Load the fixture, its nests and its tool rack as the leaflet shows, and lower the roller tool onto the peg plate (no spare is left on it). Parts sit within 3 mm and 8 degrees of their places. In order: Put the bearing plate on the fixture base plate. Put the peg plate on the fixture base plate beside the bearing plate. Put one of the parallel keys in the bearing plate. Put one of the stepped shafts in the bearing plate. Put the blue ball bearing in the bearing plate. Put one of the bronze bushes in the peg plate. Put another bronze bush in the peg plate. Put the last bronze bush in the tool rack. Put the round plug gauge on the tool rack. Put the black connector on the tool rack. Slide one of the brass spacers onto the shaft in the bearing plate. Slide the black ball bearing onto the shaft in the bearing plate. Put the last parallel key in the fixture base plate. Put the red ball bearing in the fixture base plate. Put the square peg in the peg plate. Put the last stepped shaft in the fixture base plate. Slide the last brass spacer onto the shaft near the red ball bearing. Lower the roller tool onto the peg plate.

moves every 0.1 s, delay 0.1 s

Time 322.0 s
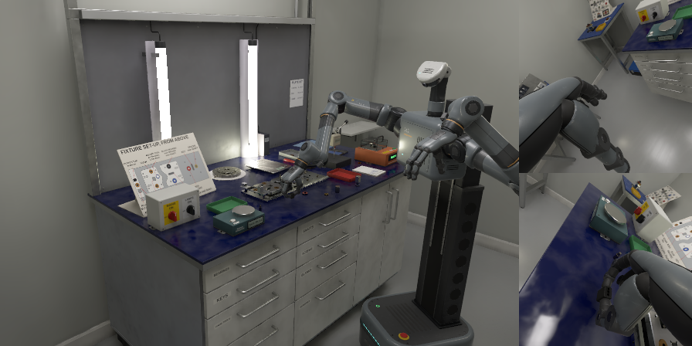C518 R535669685500600500412500453005t517530607i525559609m506545564r487542557e597578764 L628598555500600500597500525096t517513622i529394623m506393625r482393621e717611564

R467479519500499500500e503482494
R462477521
R460478522500499500500
R458480523
R456488525500499501500
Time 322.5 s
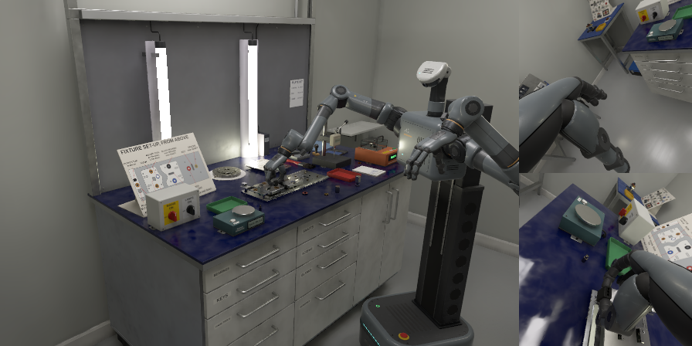C518 R516658696500600500413500452005t517530607i525559609m506545564r487542557e598571762 L628598555500600500597500525096t517513622i529394623m506393625r482393621e717611564

R457497525500498500500
R460506524
R465513520500499501500
R473515516
R481513511
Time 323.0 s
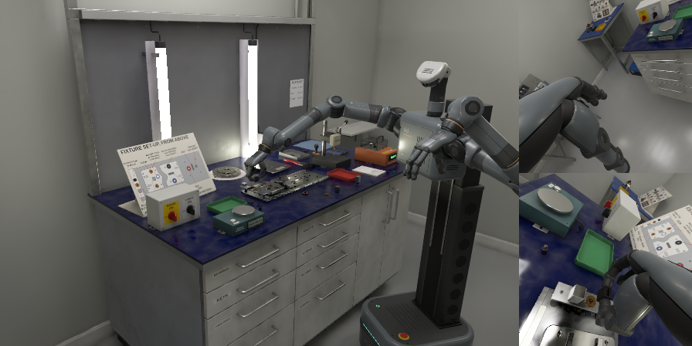C518 R495660709499600499414499450005t517530607i525559609m506545564r487542557e594582757 L627598555500600499597500525096t517513622i529394623m506393625r482393621e717611564

R491507506
R498503502500499500500
hold
R500500500
hold
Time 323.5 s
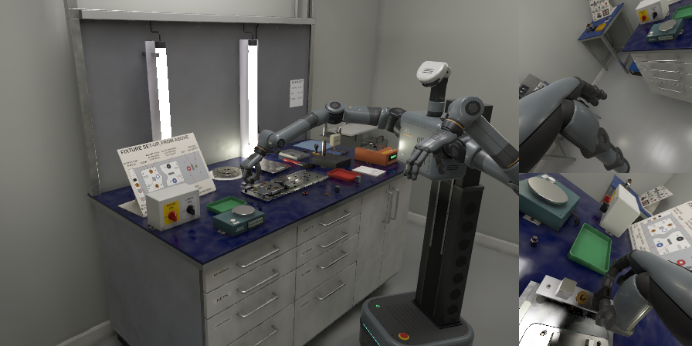C518 R491662711499600499414499449005t517530607i525559609m506545564r487542557e592589754 L628598555500600500597500525096t517513622i529394623m506393625r482393621e717611564

R499500500501501500500
R497505502501500494500
R496510503500500488500
R497511502500500489500
R499509500500499493500
R500504500
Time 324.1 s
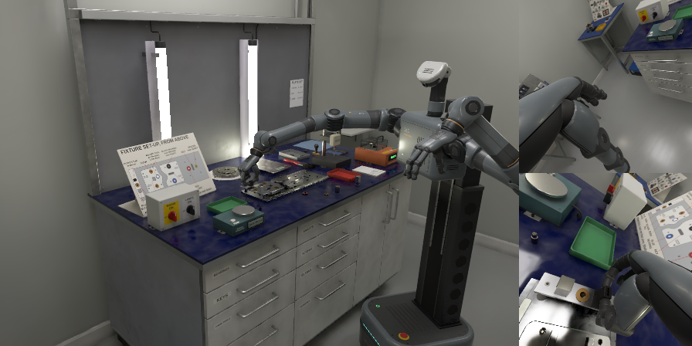C518 R490665712511599500414510449005t517530607i525559609m506545564r487542557e590597743 L627598555500600499597500525096t517513622i529394623m506393625r482393621e717611564

R501503501500500498500e502511478
R500500502e502508485
Re501504495
hold
hold
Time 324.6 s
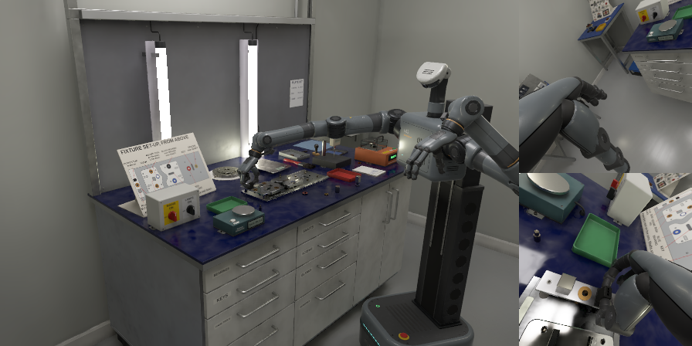C518 R490667712515599500415513449005t517530607i525559609m506545564r487542557e590602733 L627597555500600499597500525096t517513622i529394623m506393625r482393621e717611564

R500494501e500491511
R500490500e500488516
R500492501
R500498500
hold
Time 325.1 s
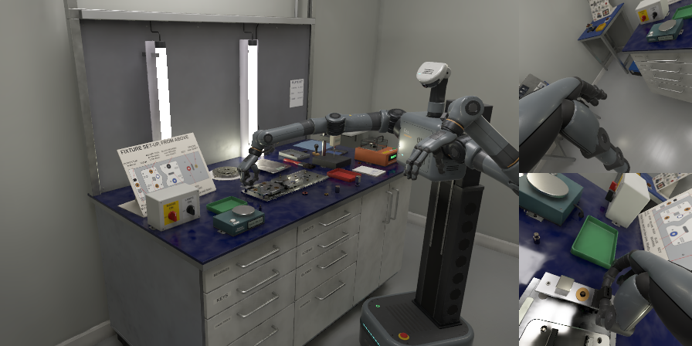C518 R490664712515599500415513449005t517530607i525559609m506545564r487542557e590600736 L628597555500600499597500525096t517513622i529394623m506393625r482393621e717611564

hold
hold
hold
R500501500499501503500
R500503498499501505500
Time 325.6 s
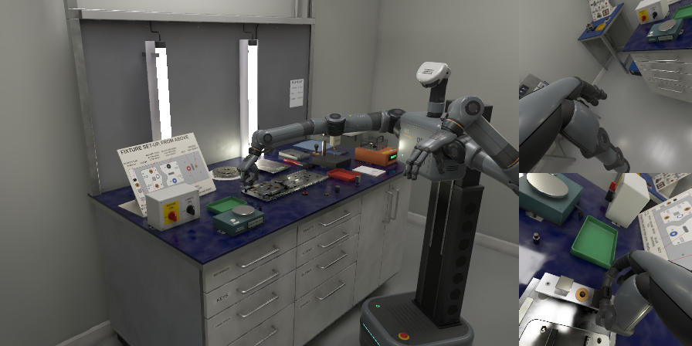C518 R490664712515599500415513449005t517530607i525559609m506545564r487542557e590600736 L628598555500600500597500525096t517513622i529394623m506393625r482393621e717611564

R496498496499500503500e501503502
R499505500499500497500e500523471
R505515503499500494500e501526477
R507518506500501495500e502520496
R501506504e502511502
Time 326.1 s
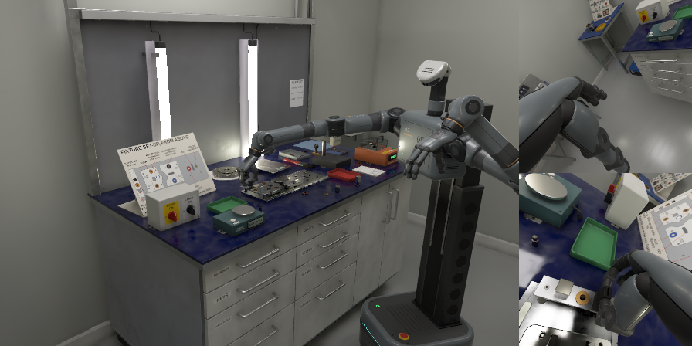C518 R490667711515599498415512449005t517530607i525559609m506545564r487542557e590604736 L628598555500600500597500525096t517513622i529394623m506393625r482393621e717611564

Re501502501
hold
Rt502512496i499487492r500501500
hold
hold
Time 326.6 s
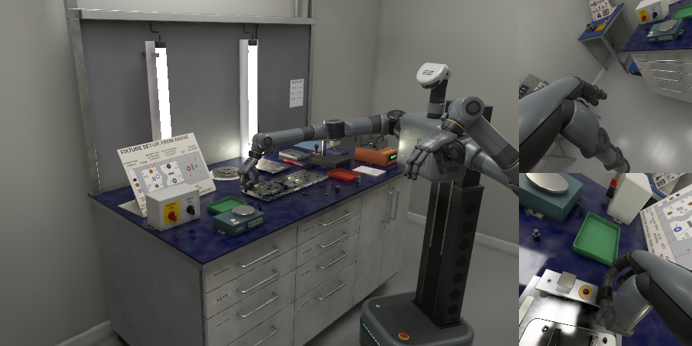C518 R491668712516599498415513450005t517530607i525559609m506545564r486542557e590606736 L628598555500600500597500525096t517513622i529394623m506393625r482393621e717612564

R500497501
R500495501
hold
R500498499
hold
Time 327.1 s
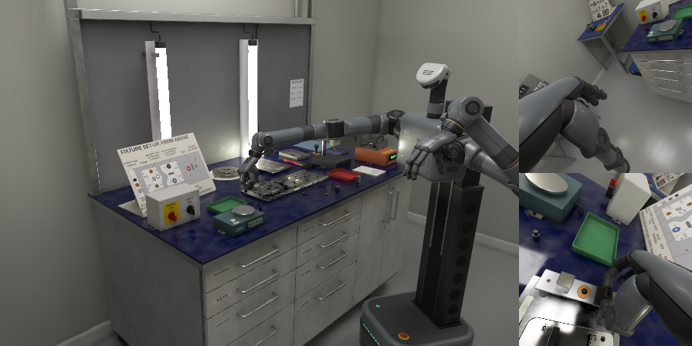C518 R491667712516599499415513450005t516530607i525559609m506545564r486543557e590606739 L627598555500600500597500525096t517513622i529394623m506393625r482393621e717612564

hold
hold
hold
R500499500
R500499499
hold
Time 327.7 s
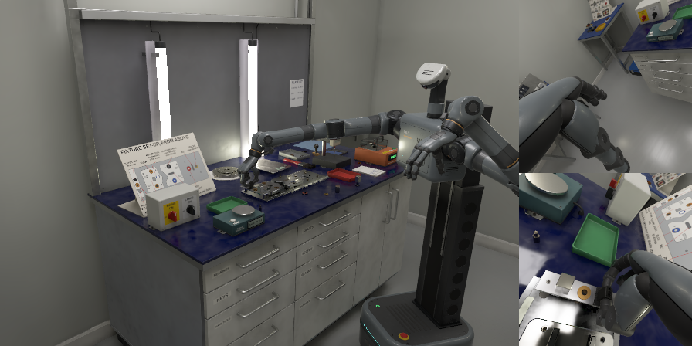C518 R491666712516599498415513450005t516530607i525559609m506545564r486543557e590606738 L627597555500600500597500525096t517513622i529394623m506393625r482393621e717612564

hold
hold
R500501501503500502500
R500502501506499503500
R500504501505499502500
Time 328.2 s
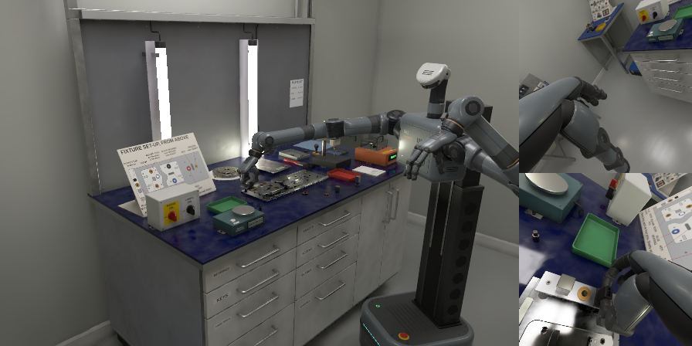C518 R491667712514599502415513450005t516530607i525559609m506545564r486543557e590606740 L627598555500600500597500525096t517513622i529394623m506393625r482393621e717612564

R499504500502499501500
R498503500
R497501500
R497501500500500502500
R497500500500500503500
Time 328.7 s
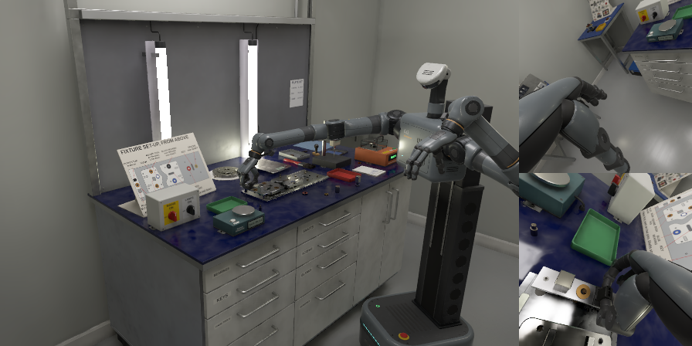C518 R490668712513599505415513449005t516530607i525559609m506545564r486543557e590606737 L628598555500600500597500525096t517513622i529394623m506393625r482393621e717612564

R497499502500501506500
R499500502500501508500
R501501502500500508500
R503501501500500508500
R503501501500500506500
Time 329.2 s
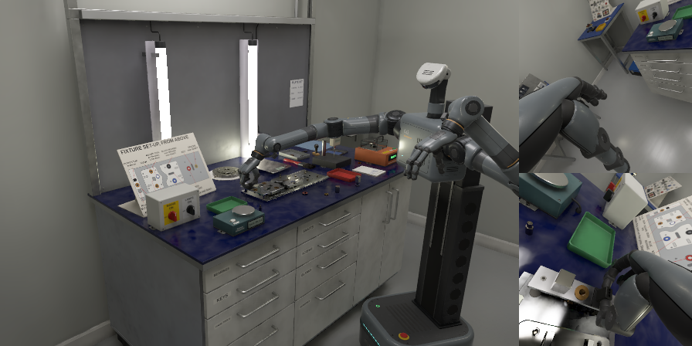C518 R489668712501600505414503449005t516530608i525558609m506545564r486543557e592607751 L628597555500600500597500525096t517513622i529394623m506393625r482393621e717612564

R502502501500500504500
hold
R501501501
hold
hold
hold
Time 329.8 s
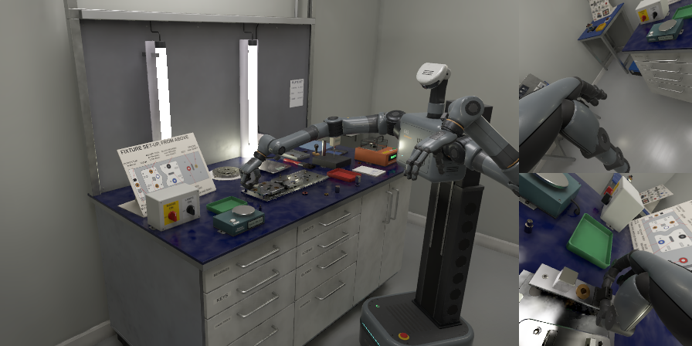C518 R490668712496600505414499449005t516530608i525558609m506545564r486543557e593607758 L628598555500600500597500525096t517513622i529394623m506393625r482393621e717612564

Lm500507500r500502500
Lm500533495r502520501
Li500501500m500556474r504551488
Lm500552458r505563459
Lm500530460r503545449
hold
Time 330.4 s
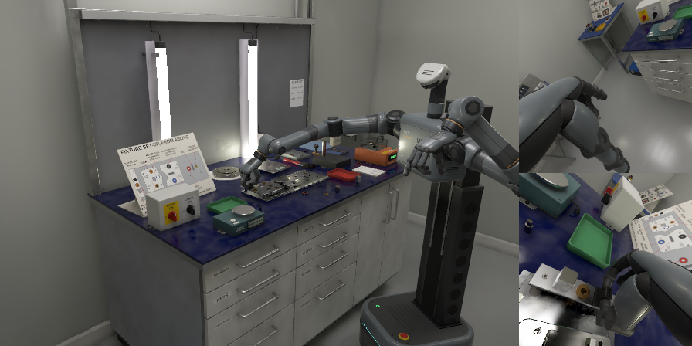C518 R490668712496600505414499449005t516530608i525559609m506545564r486543557e593607758 L628598555500600500597500525072t517513622i529395624m506452593r487454597e717612564

Lm500503491
Lm500501494r500500494
Rt502510497i499490494 Lm500500496r500499496
Rt501503499i500496498
Rt500499500i500501500
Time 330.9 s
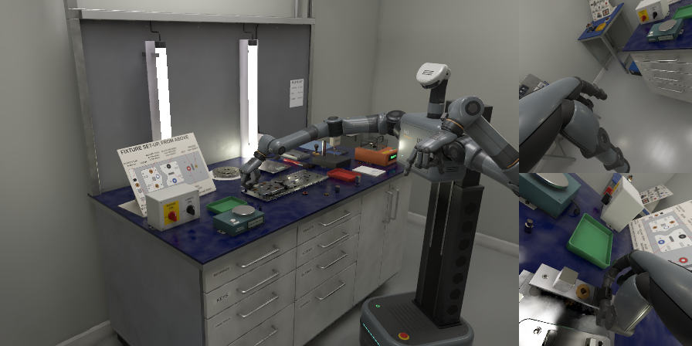C518 R490668712496600505414499449005t516530608i525559609m506545564r486543557e593607758 L628598555500600500597500525071t517513622i529395624m506456575r487460568e717612564

Rt500498500i500501500
Rt500498500i500502500
Rt500497500i500502500
Rt500497500i500503500
Rt500499500
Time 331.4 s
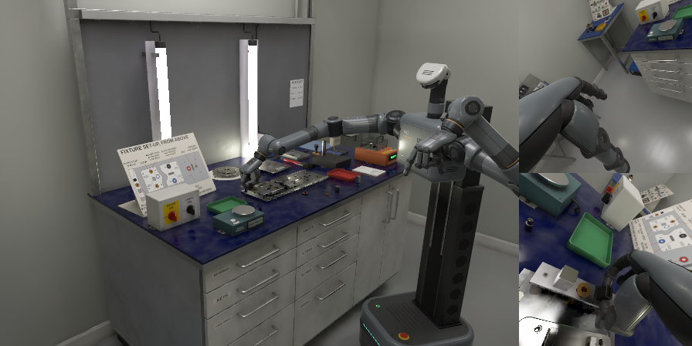C518 R490669712496600505414499449010t516527608i525562609m506545564r486543557e593607758 L627598555500600500597500525071t517513622i529395624m506456575r487460567e717612564

Rt500501500i500503500m500500502r500499501
Rt501502500m500499505r500499505
R500498500m500500506r500497507 L500501500
R501490500m500500506r500498507 L497509500500503500500
R503481501m500500505r500499505 L493518500500506500500
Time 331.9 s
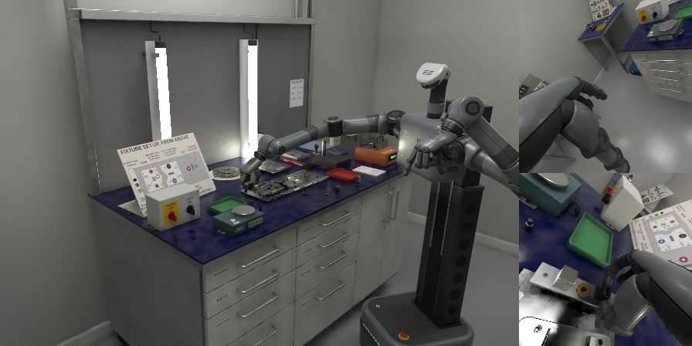C518 R490668712496600505414499449010t517527608i526565609m506545569r487541562e593607758 L627598555500600499597500525071t517513622i529395624m506456575r487460567e717612564

R509473504m500499505r500500503 L490527501500508500500
R517469507499501500500r500500502 L489533501501509500500
R528467512499502500500 L489534501501508501500
R537468516499502499500m500500501 L490529501500507501500e505510505
R541469517499502499500 L495517501e503503503
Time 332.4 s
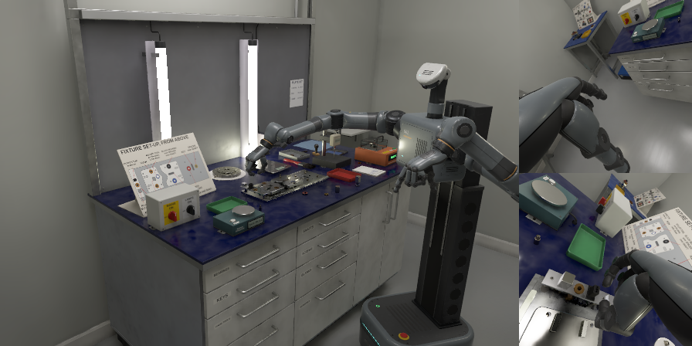C518 R499653716495600504413498451010t517528608i526565609m506544574r487540566e598601770 L622614555500600500599500510071t517513622i529395623m506456575r487460567e718618565

R542471518499502498500 L499506500500502500500
R542471518499502498500
R542470517
R542471517499501498500
R543471517499502498500
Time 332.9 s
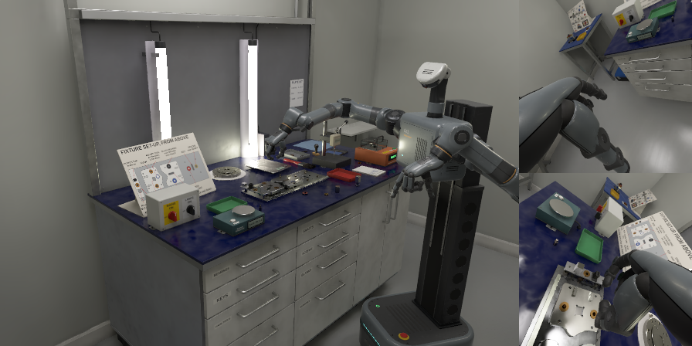C518 R522637725496600503411498454010t517528608i526565609m506544575r487540567e613589790 L621617555500600500600500507071t517513622i529395623m506456575r487460567e719619566

R543470517499502498500
R543471518499502498500
R543473518499502498500
R542476517499502498500
R536482514
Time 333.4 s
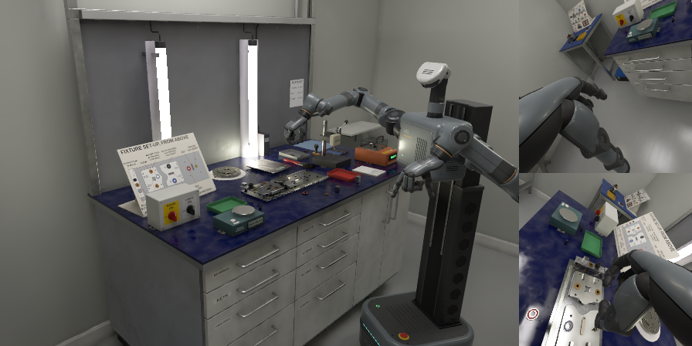C518 R545622733498600501409498458010t517528608i526565609m506544575r487540567e634577802 L621617555500600500600500507071t517513622i529395623m506456575r487460567e719619566

R527488511499501498500
R515494506
hold
hold
hold
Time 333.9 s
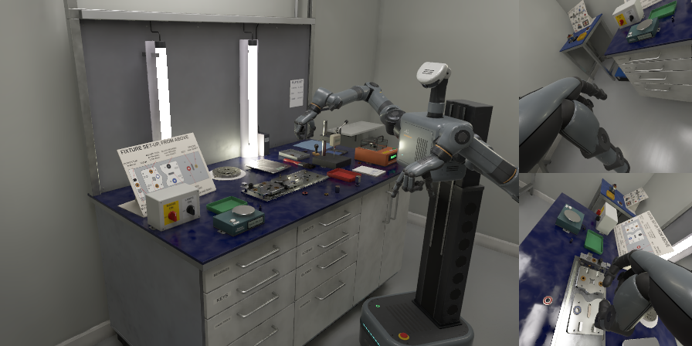C518 R554618737499600499409499459010t517528608i526565609m506544575r487540567e647571804 L621617555500600500600500507071t517513622i529395623m506456575r487460567e719619566

hold
hold
R500499501
R500500502 L501500500
hold
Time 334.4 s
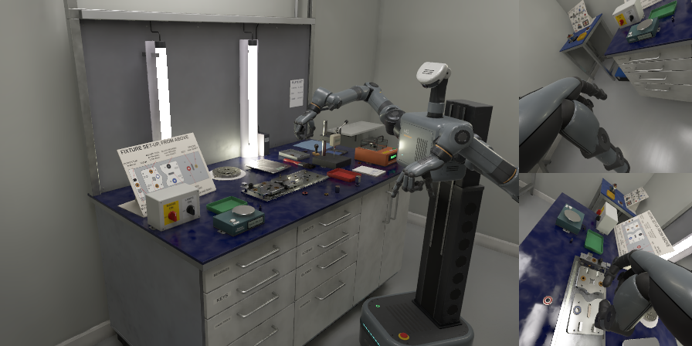C518 R554617737500600499409500459010t517528608i526565609m506544575r487540567e647572804 L621617555500600500600500507071t517513622i529395623m506456575r487460567e719619566

R501500500
hold
hold
B499500497
B494500487
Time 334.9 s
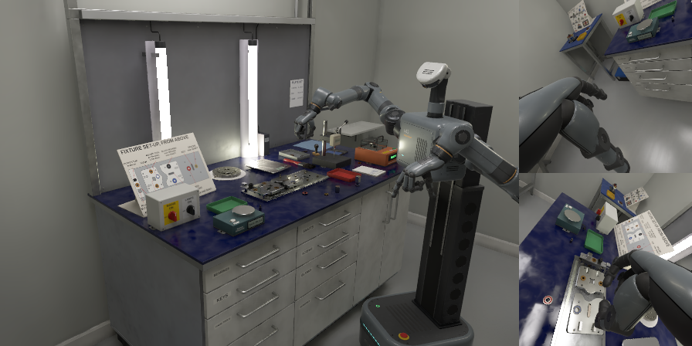C518 R554617737500600499409500459010t517528608i526565609m506544575r487540567e647571804 L621617555500600500600500507071t517513622i529395623m506456575r487460567e719619566

B488500472
R502499503 L501498502 B482501456
B478501443
B474502435
R501500501 L500500501 B471502430
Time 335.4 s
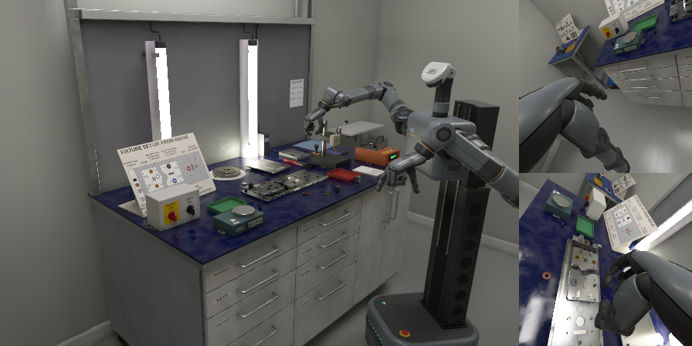C518 R571617759500600499404500472010t517528608i526565609m506544575r487540567e668571811 L611617569500600500600500493071t517513622i529395623m506456575r487460567e711619566

B469502427
L500500500 B469502427
B470502430
B473502436
L500500499 B477501446
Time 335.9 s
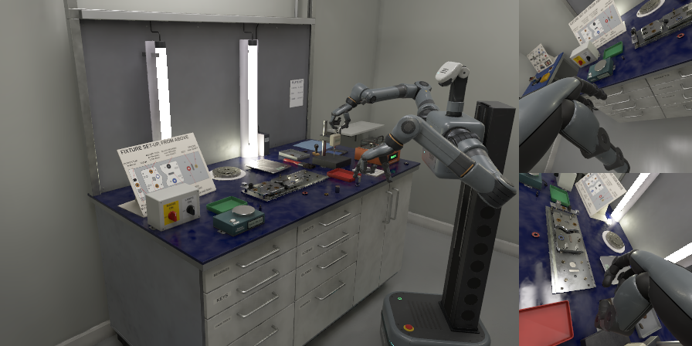C518 R610617793499600499400499499010t517528608i526565609m506544575r487540567e717571816 L598617599500600500594500467071t517513622i529395623m506456575r487460567e693619569

B482501458
R498500498 L499501498 B487501471
B493500485
R497501499 L499501498 B498500494
R497501499 B500500492
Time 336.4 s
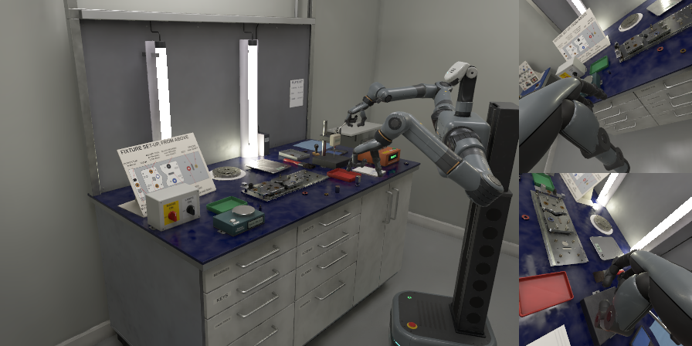C518 R630617803499600499401499511010t517528608i526565609m506544575r487540567e744571814 L595616613500600500590500456071t517513622i529395623m506456575r487460567e684619572

B500500482
R501499501 L500500501 B500500470
R503499502 B499500460
L501499502 B499500452
L500499502 B499500445
